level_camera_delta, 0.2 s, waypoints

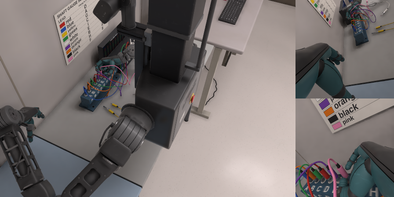R -221 1042 1065, -38 45 -81, -91 -3 41, 12, tips 18 28 106, 17 66 108, 7 43 74, -9 41 72. L -427 922 626, 0 100 0, -10 0 -100, 96, tips 15 12 123, 21 -106 124, 4 -106 125, -13 -107 122. Base. Camera 1148, 3 76 65, 100 -3 0

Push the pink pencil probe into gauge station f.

R502496504500500500501t500500500i501500500m500500500r500499500 L500500500 B500500500
